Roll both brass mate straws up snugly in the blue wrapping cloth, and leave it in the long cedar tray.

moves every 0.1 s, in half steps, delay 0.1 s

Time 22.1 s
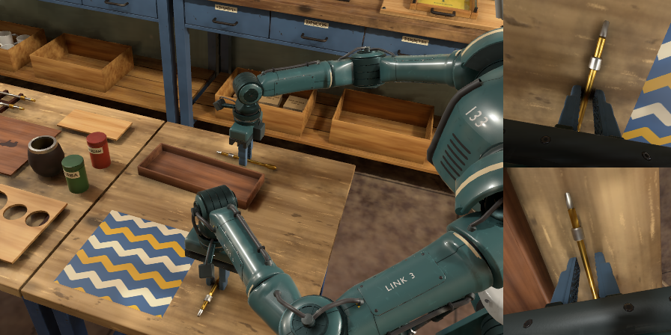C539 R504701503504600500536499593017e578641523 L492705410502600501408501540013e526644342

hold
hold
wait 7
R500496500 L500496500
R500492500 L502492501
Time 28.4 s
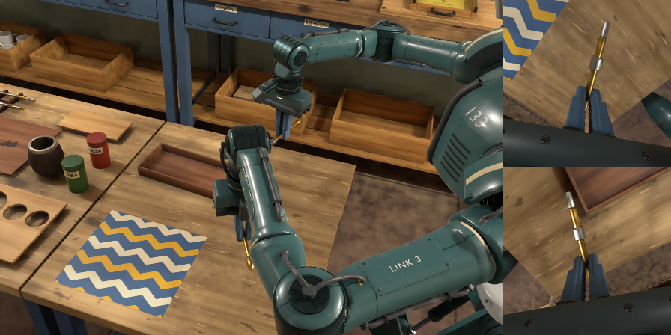C539 R531671493500600503419498558006e588629536 L503675410499600498599502513006e522628341

R514500492498484499500 L508498503500526500500
R514500492498484499500 L508498503500526500500
R514498492500486500500 L508498503500524500500
R513500491500486500500 L508500503500524500500
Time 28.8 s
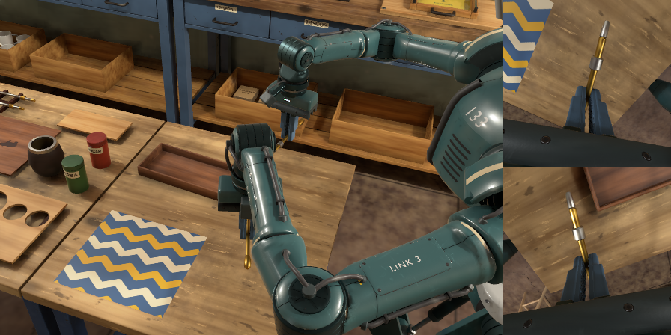C539 R535670492501600503412499548006e589630537 L504675411498600498600502494006e522627341

R511500493500488500500 L508500503500522500500e499492502
R511500493500488500500 L508500503500520500500
R513500491500488500500 L508500503500518500500
R511502493500490500500 L508502503500518500500
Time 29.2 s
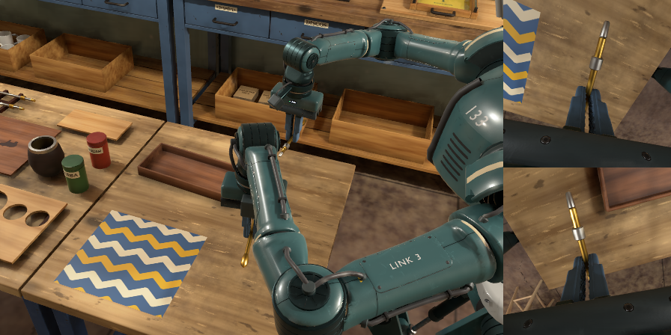C539 R537670491500600503408499540006e590629538 L505674412498600499597502477006e522626341

R511500493500490500500 L505502503500518500500
R510500495500490500500 L505500503500516500500
hold
hold
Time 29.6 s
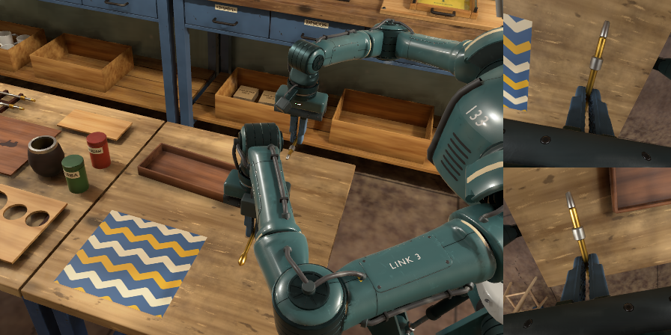C539 R540671490500600503406499533006e591630538 L506675413498600499594502465006e522627341

R500500500
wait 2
B500502500
B500505500
B500509500
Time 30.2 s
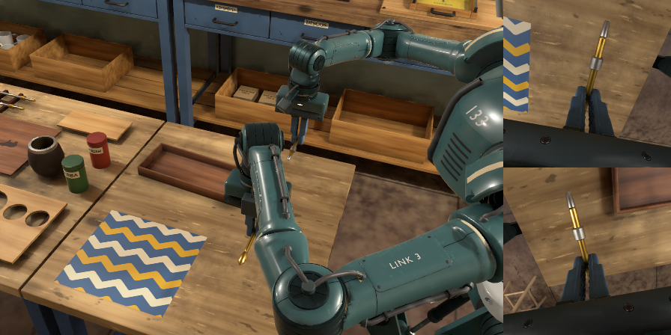C539 R540671490500600503405499532006e591630538 L506675413498600499593502464006e522627341

B500513500
B500517500
B500521500
B500524500
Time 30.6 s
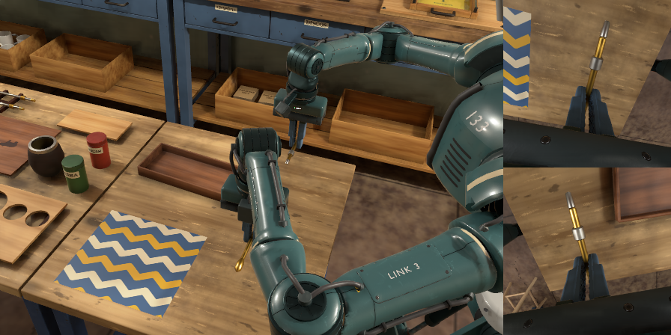C539 R539671485500600503405499532006e590630533 L505675408498600499593502464006e520627336

B500527500
B500529500
B500531501
B501534501
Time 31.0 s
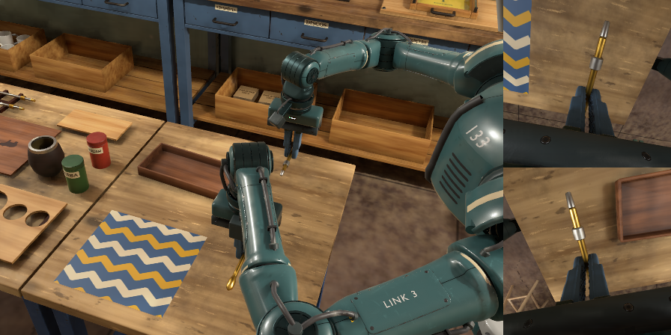C539 R535671474500600503405499532006e586630523 L501675398498600499593502464006e516627326

B501536500
B500538500
B500539500
B500540500
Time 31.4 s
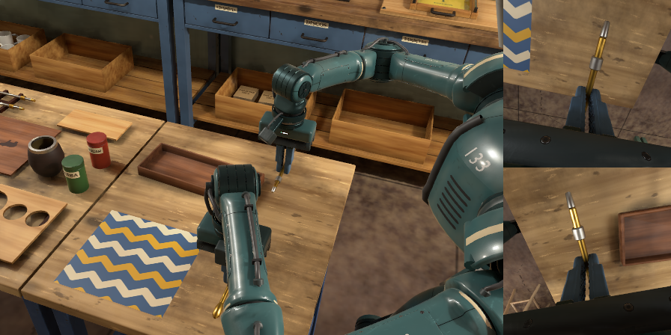C539 R530671460500600503405499532006e581630509 L496675383498600499593502464006e511627312

B500540500
B500540501
B500540501
B500539500
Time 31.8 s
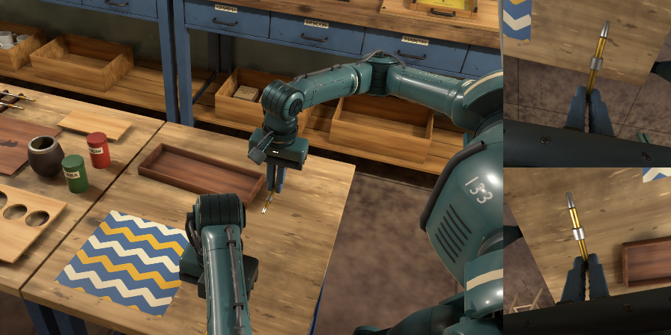C539 R524671444500600503405499532006e575630493 L490675367498600499593502465006e506627296

B500538500
B501536500
B501535500
B500532500
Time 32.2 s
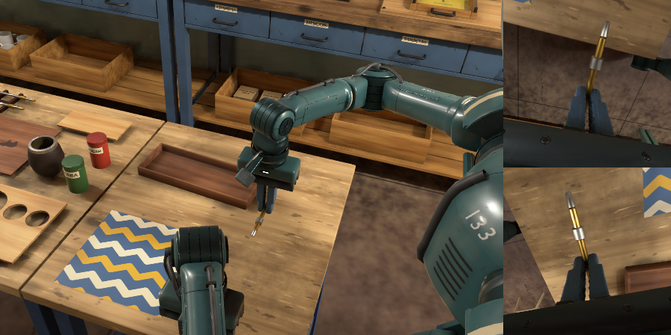C539 R519671429500600503405499532006e570630478 L485675352498600499594502465006e501627281

B500530500
B500527500
B500524500
B500521501
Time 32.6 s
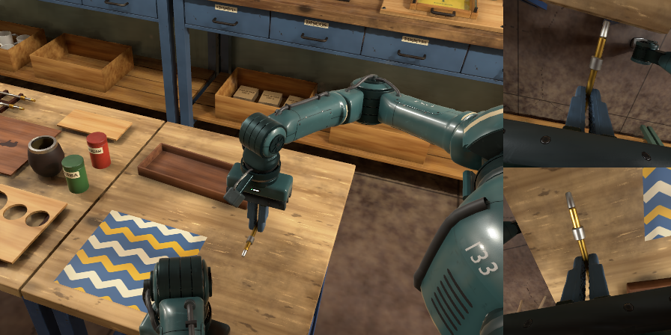C539 R514670417500600503405499532006e565630466 L481675340498600499594502465006e496627268

B500518501
B500515500
B500510500
B500506500
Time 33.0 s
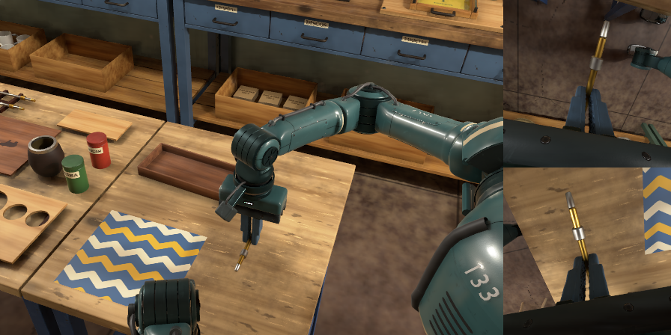C539 R512671409500600503405499532006e563630458 L478675332498600499594502465006e494627261

hold
B500502497
B500504492
B500508485
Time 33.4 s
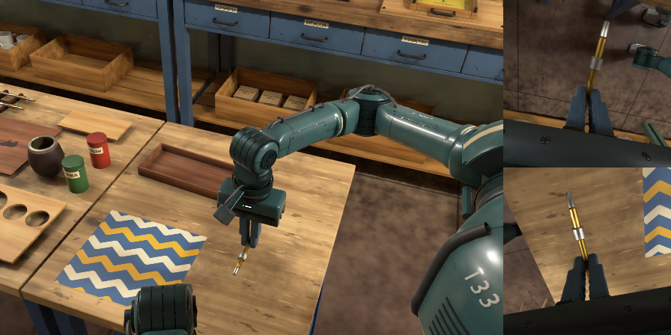C539 R511671408500600503405499532006e562630457 L478675331498600499593502465006e493627260

B500511479
B501514473
B501517467
B501520461
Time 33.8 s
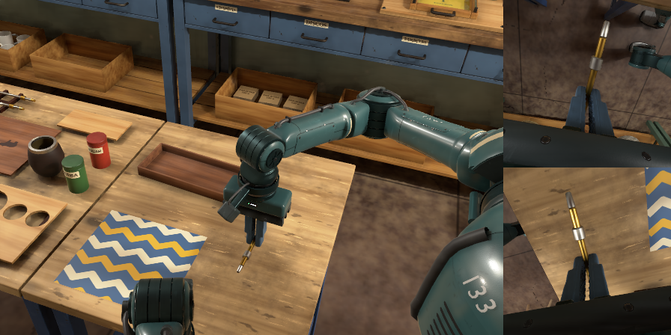C539 R514671409500600503407499537006e568630455 L476675334498600499591502459006e488627262

B500522456
B501524451
B501527447
B502530441
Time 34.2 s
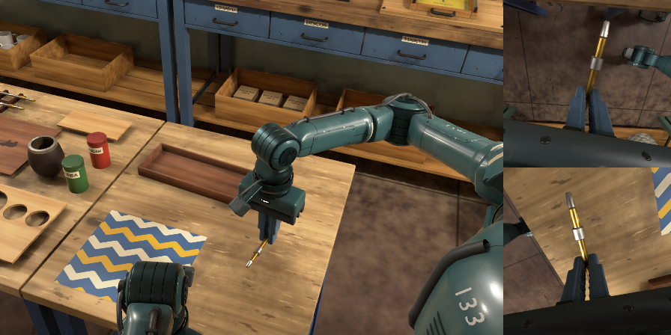C539 R521671410500600503413499548006e580630449 L474675341498600499586502448006e476627267

B502531438
B502533434
B502535431
B502537426
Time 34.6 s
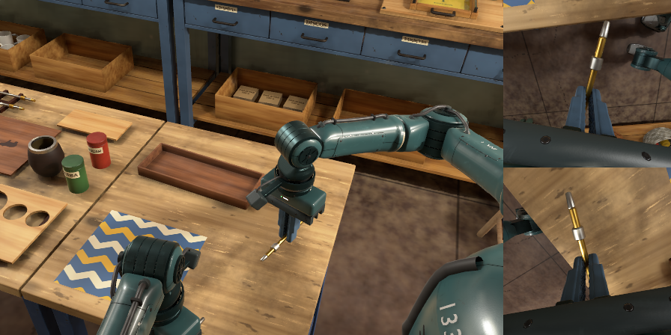C539 R530671411501600503423499563006e595630438 L471675351497600500575502434006e460627278

B503538424
B503539422
B503539421
B503541418
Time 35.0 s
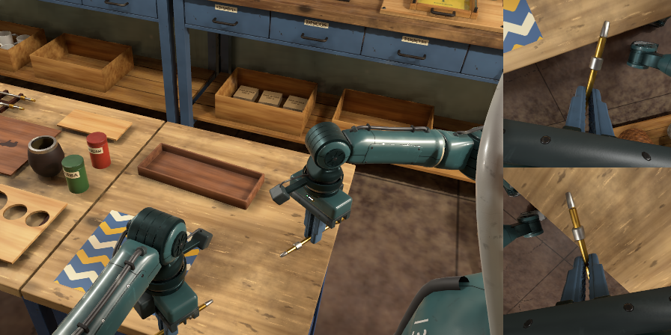C539 R541671409502600503438499579006e611630422 L471675363497600500559502419006e445627295

B503541419
B503541418
B503541418
B503540420
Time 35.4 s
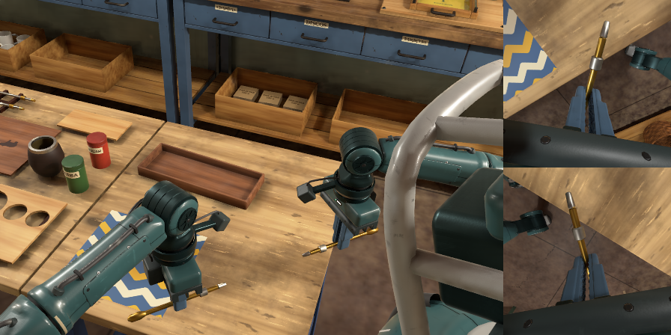C539 R553671404502600502459499591006e624630400 L474675377498600501538502407006e432627317

B503540420
B503540421
B503539423
B503537426
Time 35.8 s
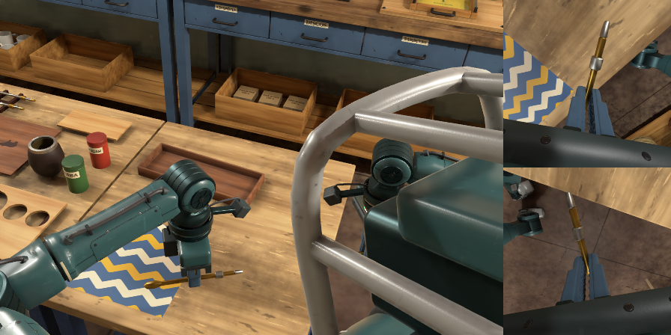C539 R563671397503600502481499598006e631630377 L480675389498600501515502401006e425627340

B502535429
B502534432
B502532436
B502530439
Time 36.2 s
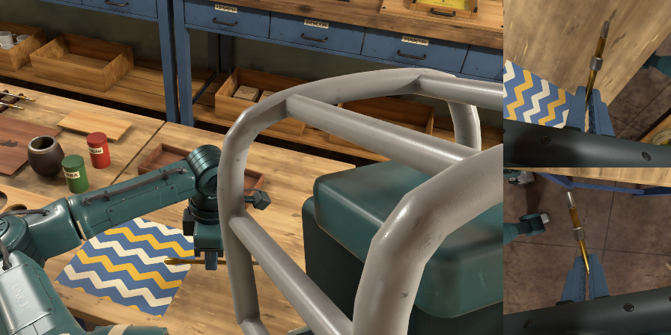C539 R571671389503600501502499600006e632630355 L487675398498600502494502400006e423627362

B501528444
B501525449
B501523454
B501520460
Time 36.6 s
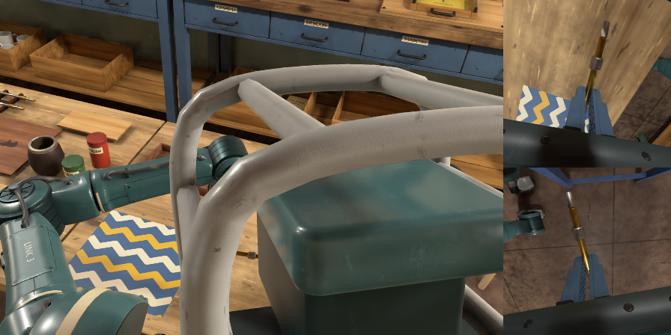C539 R575671381503600501519499598006e630630338 L494675404499600502478502403006e426627379

B500518466
B500515471
B500512477
B500508483
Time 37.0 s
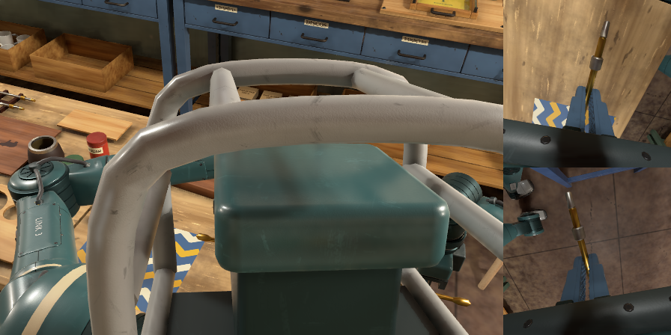C539 R577671376503600500529499596006e628630327 L499675408499600502468502405006e428627390

B500505489
hold
B500502499
B500504500
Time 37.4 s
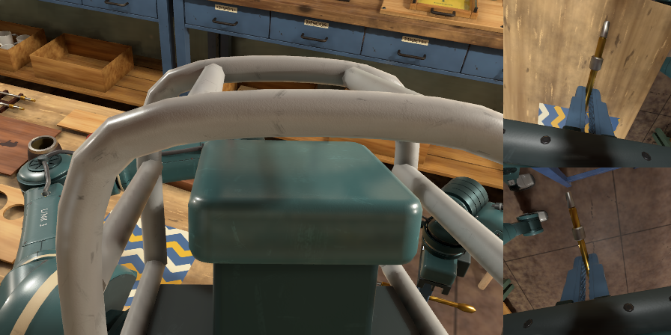C539 R578671375503600500532499595006e626630323 L501675409499600502464502407006e430627393

B500508500
B500512500
B500516500
B500519500
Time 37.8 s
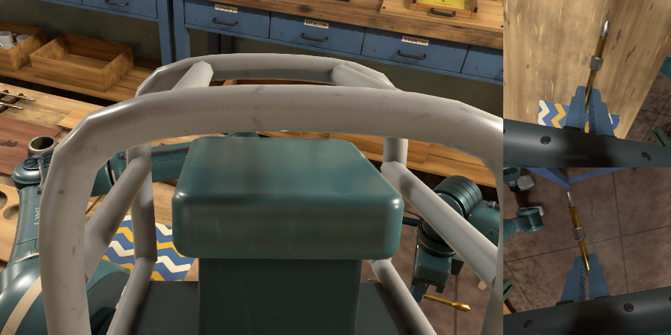C539 R575671376503600500532499595006e624630324 L499675409499600502464502407006e427627394

B500522500
B500525499
B500527499
B500530500
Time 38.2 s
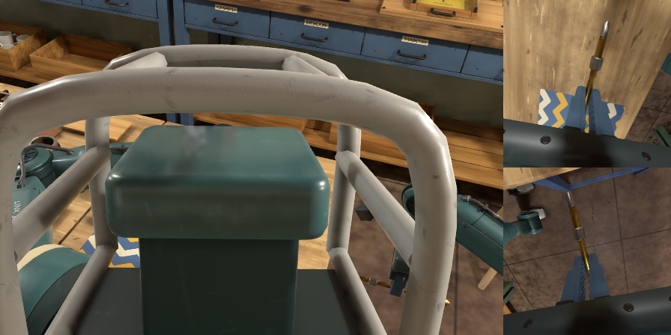C539 R567671378503600500532499595006e615630327 L490675412499600502464502407006e419627397

B500532500
B500534500
B500536500
B500538500
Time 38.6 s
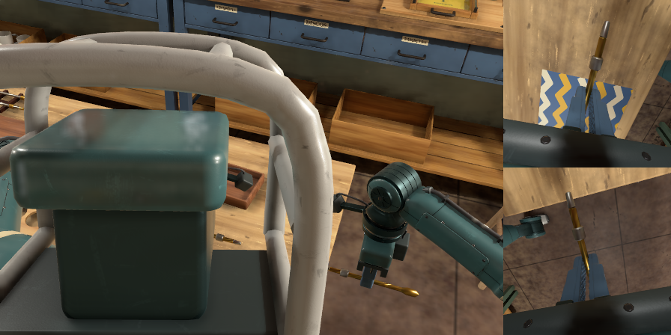C539 R554671383503600500532499595006e603630332 L478675417499600502464502407006e406627402

B500539500
B500539500
B500540500
B500541499
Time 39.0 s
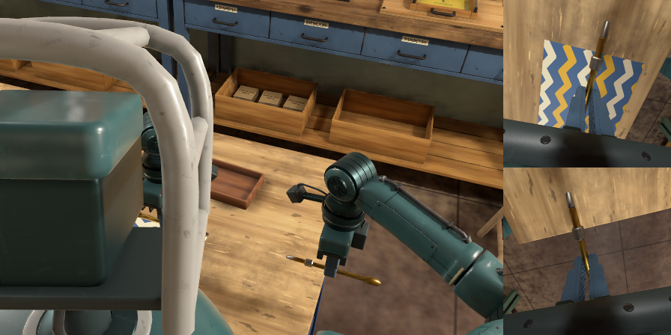C539 R539671388503600500532499595006e588630337 L463675422499600502464502407006e391627407

B500541499
B500540500
B500539500
B500538500
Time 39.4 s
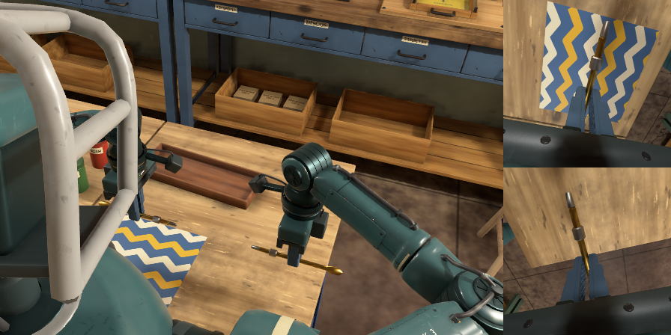C539 R523671394503600500533499595006e572630343 L447675428499600502464502407006e375627413

B500537500
B500536500
B500534500
B500532500
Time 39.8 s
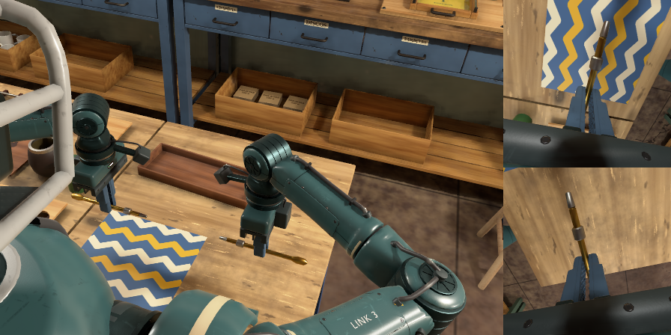C539 R509671399503600500533499595006e557630348 L432675433499600502464502407006e360627418

B500529500
B500526499
B500523499
B500521500
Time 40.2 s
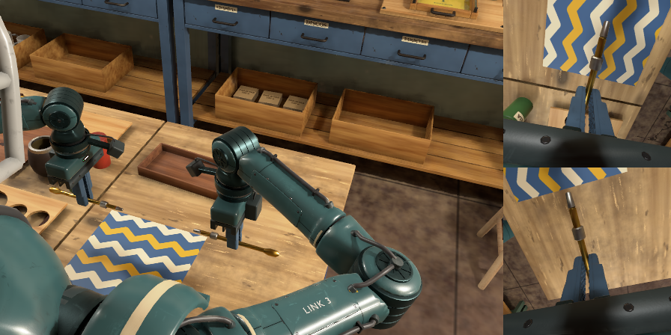C539 R497671403503600500533499595006e545630352 L420675437499600502464502407006e348627423

B500518500
B500514500
B500510500
B500507500
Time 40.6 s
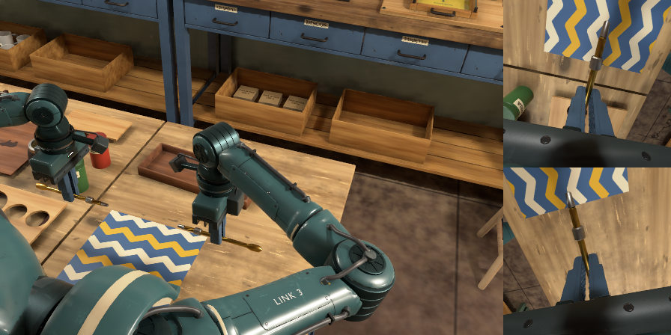C539 R489671406503600500533499594006e538630354 L413675440499600502464502407006e341627425

hold
hold
hold
hold
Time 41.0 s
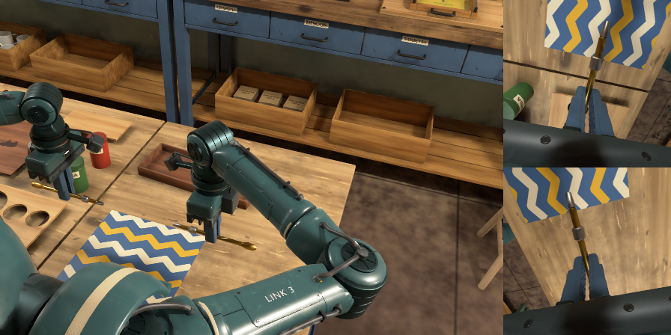C539 R488671406503600500533499594006e536630355 L411675441499600502464502407006e340627426

hold
L514504497
L529506492
L541512488
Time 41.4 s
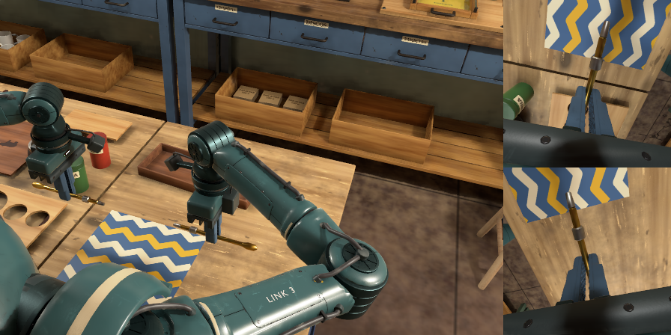C539 R488671406503600500533499594006e536630355 L412675440499600502464502407006e340627426

L545514488
L548514488
L551514487
L549518486
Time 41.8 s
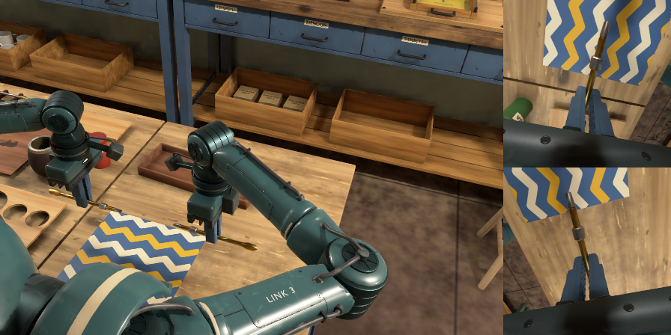C539 R488671406503600500533499594006e536630355 L421678438499600502464502407006e349629428

L549520486
L548522488
L546524487
L541526488
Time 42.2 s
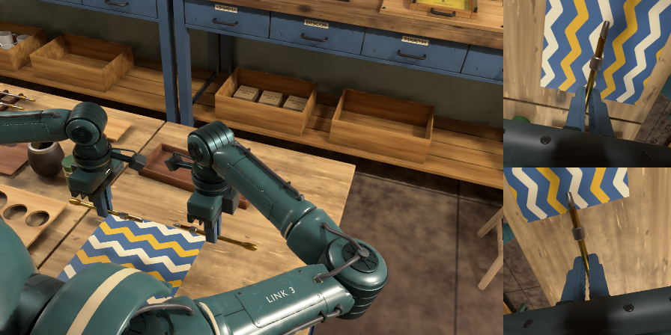C539 R488671406503600500533499594006e536630355 L432682435499600502464501407006e359631429

L537528490
L533530493
L530530493
L526530493
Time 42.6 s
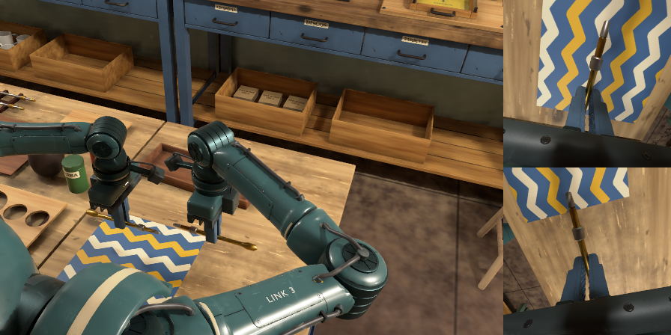C539 R488671406503600500533499594006e536630355 L440688433499600502464502407006e367634428

L520532494
L517532496
L512530496
L508528498
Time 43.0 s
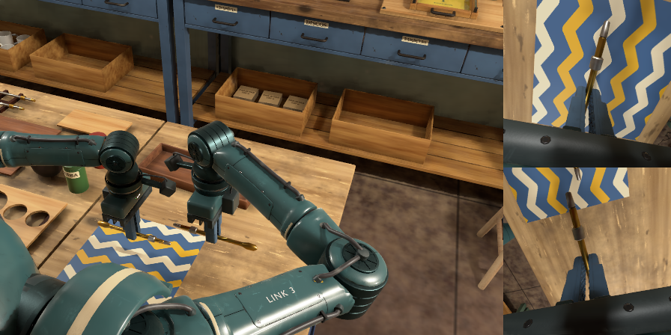C539 R488671406503600500533499594006e536630355 L444694432499600502464502407006e371638427

L508528498e507506497
L506524499
L503522499
L500516500
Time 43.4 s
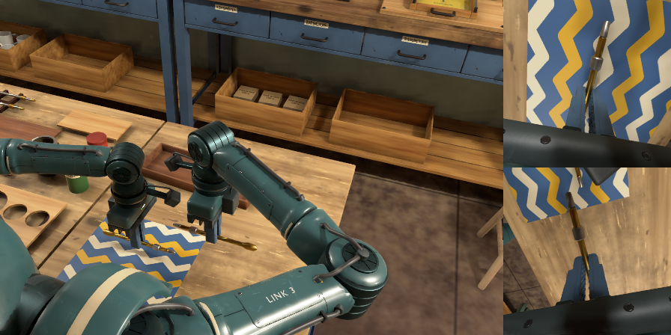C539 R488671406503600500533499594006e536630355 L446700432499600502464502407006e373639426

L498510499
L500506500
L500506500
L499506502
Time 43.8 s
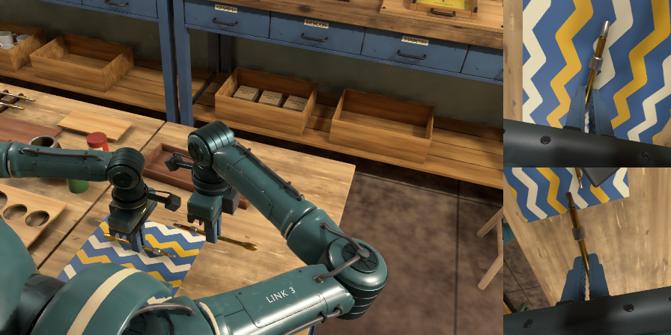C539 R488671406503600500533499594006e536630355 L446703431499600502464502407006e373641425

L499506502
hold
L500502500
hold
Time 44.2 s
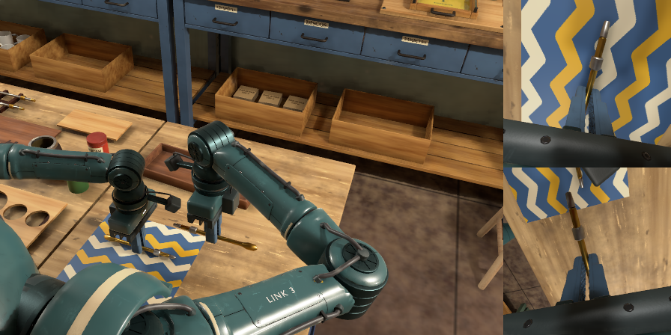C539 R488671406503600500533499594006e536630355 L446704432499600502464502407006e373641425

hold
L500500500498500499515
L500500500498500499503
hold
L500500500500498500494
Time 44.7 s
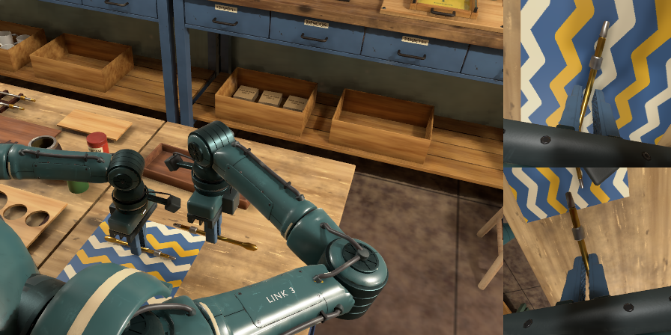C539 R488671406503600500533499594006e536630355 L446704432499600502464501407017e373641425

hold
hold
L500500500500502500503
hold
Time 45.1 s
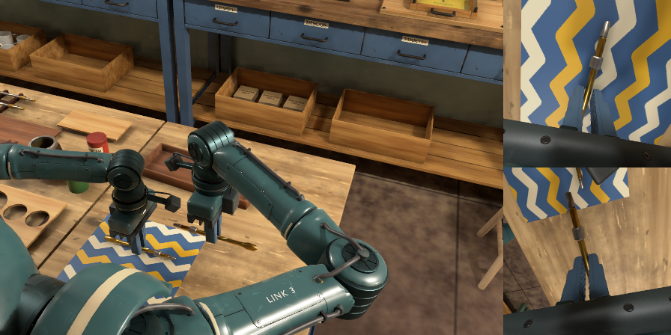C539 R488671406503600500533499594006e536630355 L446704432499600502465501406011e373641425

hold
hold
L500494500500498500504
L500486500
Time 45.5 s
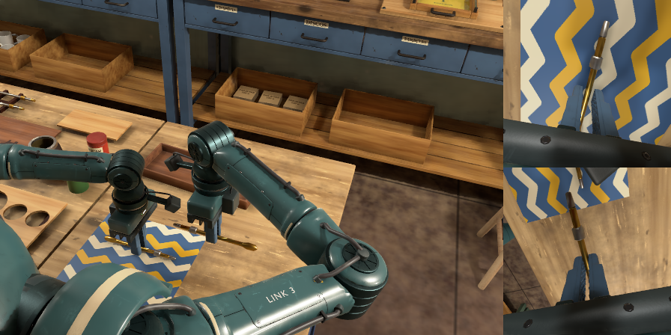C539 R488671406503600500533499594006e536630355 L446704432499600502464501407017e373641425

L500482500
L498480499
L498478499
L500478500
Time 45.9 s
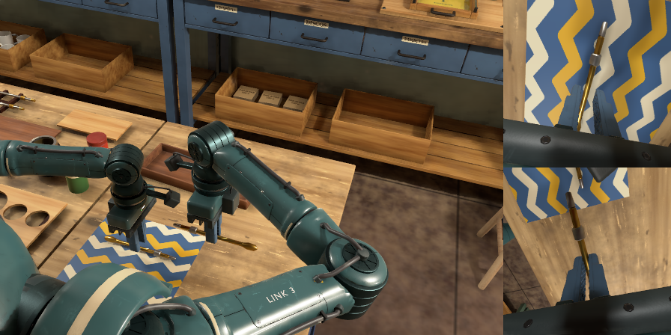C539 R488671406503600500533499594006e536630355 L446700431499600502465501407018e373640426

L502484501500500500505
hold
L500498500499502502497
hold
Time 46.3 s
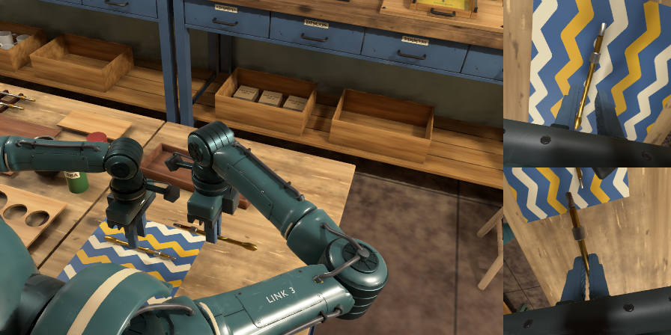C539 R488671406503600500533499594006e536630355 L446697432499600502464501407023e372639426

L500500500502500501500
hold
hold
hold
